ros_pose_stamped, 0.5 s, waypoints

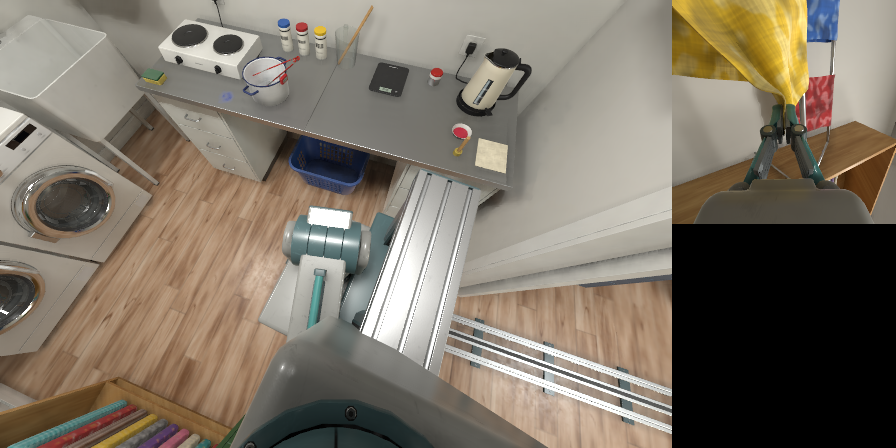R -163 791 314, -23 90 38, 11 -36 93, 2. Base. Camera -23 119 825, 15 -33 -93, -92 -40 0
pose: {position: {x: -0.1627, y: 0.7906, z: 0.3140}, orientation: {x: 0.068, y: -0.554, z: -0.823, w: 0.110}}
gripper: {position: 0.0019}
base: {forward: 0.0000, left: 0.0000, turn_left: 0.000}

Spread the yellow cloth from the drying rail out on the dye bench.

pose: {position: {x: -0.1140, y: 0.7519, z: 0.3812}, orientation: {x: 0.078, y: -0.719, z: -0.687, w: 0.074}}
gripper: {position: 0.0000}
base: {forward: 0.0001, left: 0.0000, turn_left: 0.000}
